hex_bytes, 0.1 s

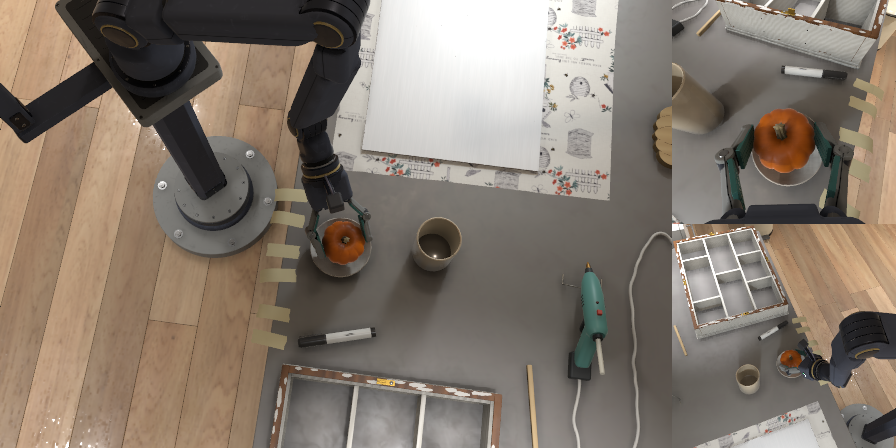R 9 1192 301, 25 66 -70, -94 0 -34, 73. Camera 1255, 0 96 27, 100 0 0

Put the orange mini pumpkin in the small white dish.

7E77FF81280080080057E
